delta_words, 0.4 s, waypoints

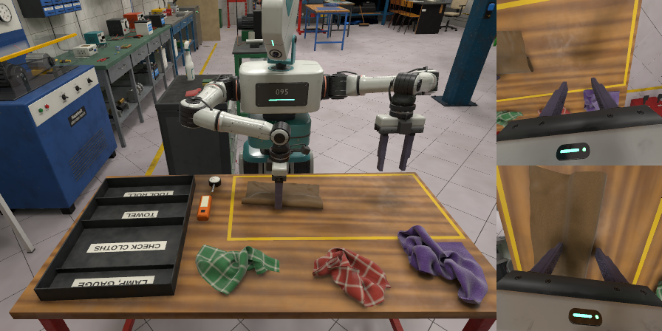R 94 689 875, 1 100 1, -11 1 -99, 82. L 446 533 826, 0 99 -14, 100 0 -1, 60. Base. Camera 1535, -1 53 85, 100 2 0

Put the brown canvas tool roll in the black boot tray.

R right 1 down 11 away 1 close 2 L right 0 B500500500
